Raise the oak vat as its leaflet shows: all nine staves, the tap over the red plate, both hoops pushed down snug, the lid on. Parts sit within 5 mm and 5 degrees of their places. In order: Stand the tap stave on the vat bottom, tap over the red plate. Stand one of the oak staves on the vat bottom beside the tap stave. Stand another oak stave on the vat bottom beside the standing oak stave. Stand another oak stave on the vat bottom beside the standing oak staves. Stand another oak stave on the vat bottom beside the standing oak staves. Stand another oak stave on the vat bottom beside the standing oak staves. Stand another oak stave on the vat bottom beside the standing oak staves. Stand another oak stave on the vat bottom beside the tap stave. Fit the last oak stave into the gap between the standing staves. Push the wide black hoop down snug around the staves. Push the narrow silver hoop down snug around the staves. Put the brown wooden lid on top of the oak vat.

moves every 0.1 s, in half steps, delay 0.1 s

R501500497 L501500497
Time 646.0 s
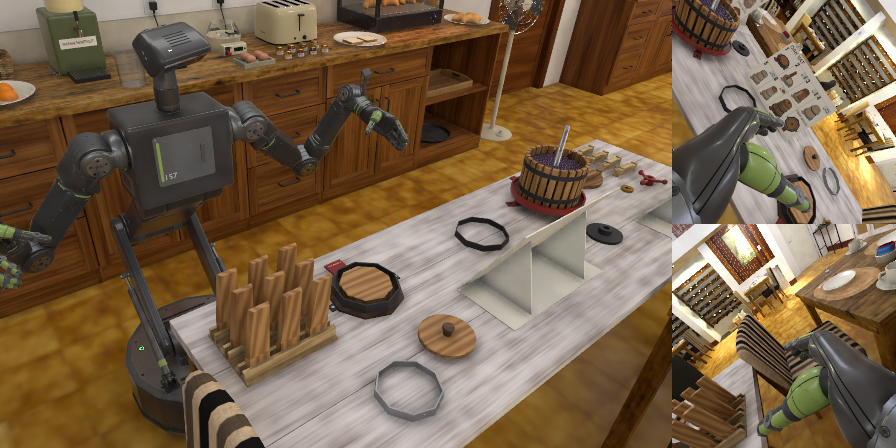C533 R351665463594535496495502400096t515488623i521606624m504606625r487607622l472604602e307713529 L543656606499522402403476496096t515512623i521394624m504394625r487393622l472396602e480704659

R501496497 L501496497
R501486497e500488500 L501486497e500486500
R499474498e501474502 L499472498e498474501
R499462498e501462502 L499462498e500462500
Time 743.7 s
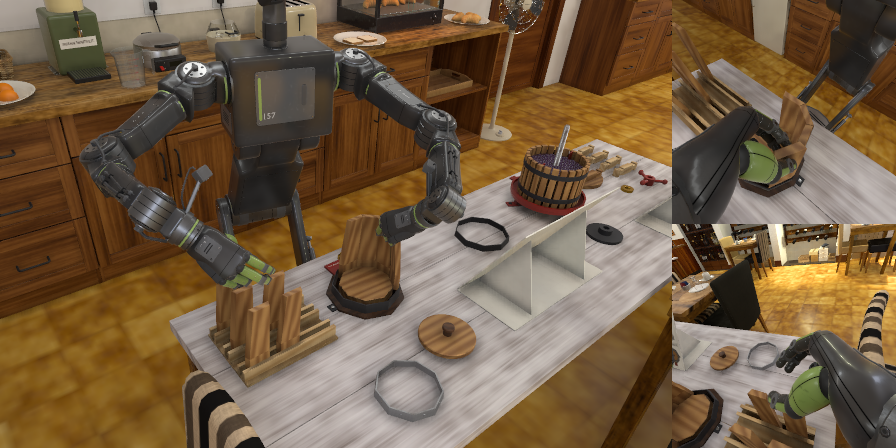C533 R470654447554571546563503422034t515523624i523571626m506571625r490540566l479539560e382630504 L544681522513575564598481502008t515465625i521442622m504443620r490460566l479461560e568630561

L500508504
L500508504
L500510504
L500510504
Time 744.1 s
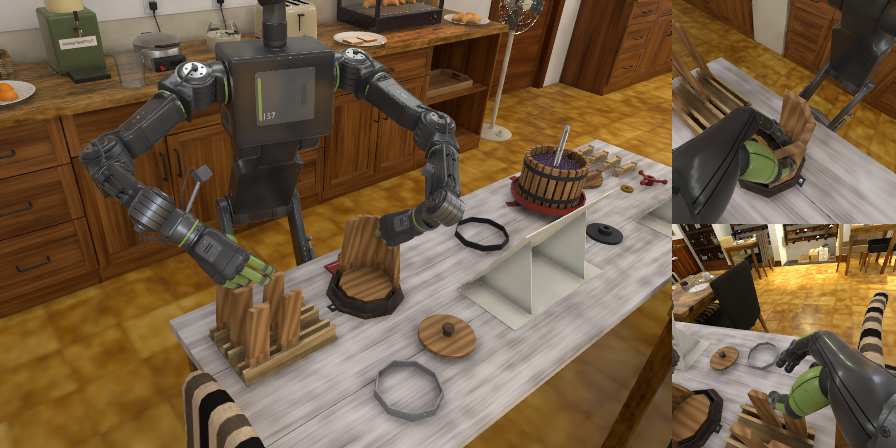C533 R469654447554571546563503422034t515523624i523571626m506571625r490540566l479539560e382630504 L544683522513575564598482502008t515465625i521442622m504443620r490460566l479461560e568631561

L500508504
L502506504
hold
L500496504
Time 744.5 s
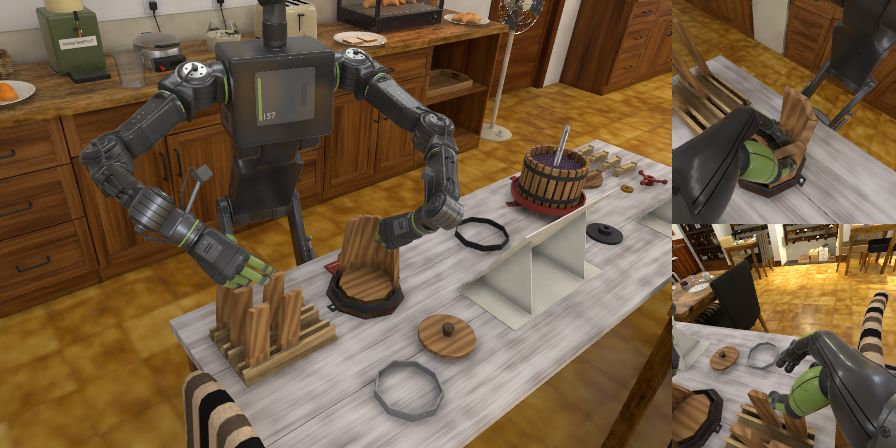C533 R469654447554571546563503422034t515523624i523571626m506571625r490540566l479539560e383630504 L544685522513575564598482502008t515465625i521442622m504443620r490460566l479461560e567632561

hold
L502498504
hold
hold
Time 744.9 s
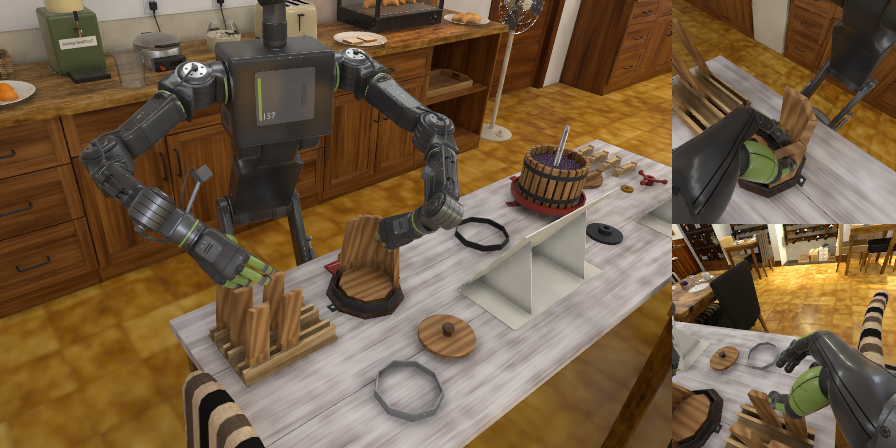C533 R470654447554571546563503422034t515523624i523571626m506571625r490540566l479539560e383630504 L544685522513575564598481502008t515465625i521442622m504443620r490460566l479461560e567632561

hold
Lt500491498i500504499m500503499
Lt500498500i500501500m500501500
L499496503t500501500i500498500m500499500
Lt500503499i500496500m500496500
Lt500508499i500492501m500492501
L502496504t500514499i501487502m501486503
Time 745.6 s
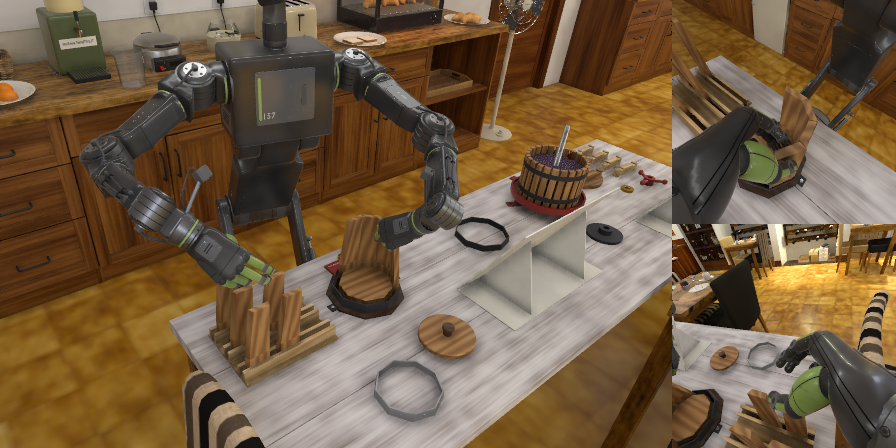C533 R469654447554571546563503422034t515523624i523571626m506571625r490540566l479539560e383630504 L544685522513575564598481502012t515467626i521440623m504441620r490460566l479461560e567632561

Lt500510499i502491502m501490504
Lt500504499i502497501m501497503
L500496504m501500502
L500482504t500499500
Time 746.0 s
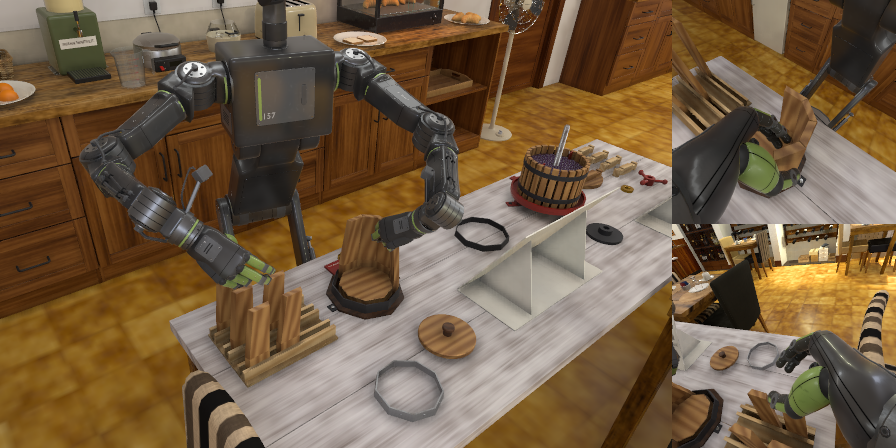C533 R469654447554571546563503422034t515523624i523571626m506571625r490540566l479539560e383630504 L544684522513575564598481502035t515479624i523429625m505429625r490460566l479461560e567632561

L499464503
L494454496501490497500i500499501
L484456490500480496500
L472468482500472496500
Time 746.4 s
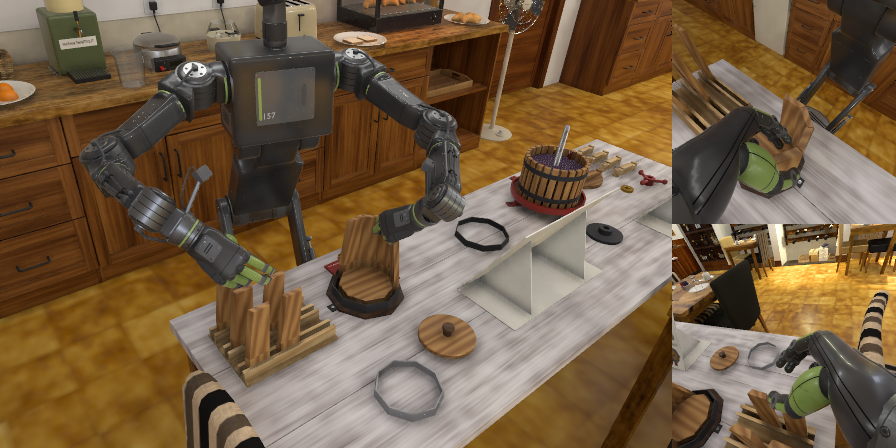C533 R469654447554571546563503422034t515523624i523571626m506571625r490540566l479539560e383630504 L543678521512575565598481504034t515478624i523429625m506429625r490460566l479461560e569630562

L465484476502466495500
L462492475502464495500
L464494475500464496500
L466492474499462494500
